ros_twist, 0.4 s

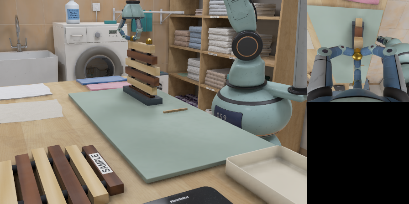R 298 -343 250, 0 0 -100, -79 61 0, 19, tips 0 -19 132, 16 7 132, -15 8 132. Base. Camera 1039 795 363, -58 -77 -28, -80 60 1

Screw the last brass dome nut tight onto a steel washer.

twist: {linear: {x: -0.001, y: 0.001, z: 0.000}, angular: {x: 0.00, y: 0.00, z: 0.00}}
gripper: {position: 0.028}
thumb: {thumb_x: 0.000, thumb_y: -0.042, thumb_z: 0.018}
index: {index_x: 0.047, index_y: 0.020, index_z: 0.023}
middle: {middle_x: -0.041, middle_y: 0.030, middle_z: 0.026}
cmd_vel: {linear: {x: 0.000, y: 0.000}, angular: {z: 0.000}}
